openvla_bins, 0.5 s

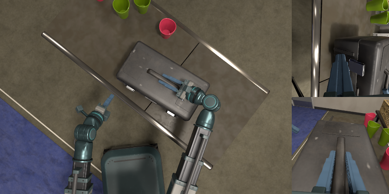R 78 -79 960, -75 -44 49, 53 -85 6, 22. L -163 1 1017, 30 -59 75, 30 -69 -66, 0. Camera 1178, 0 -6 -100

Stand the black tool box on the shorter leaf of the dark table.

215 161 126 127 128 137 1 128 128 128 128 128 128 0
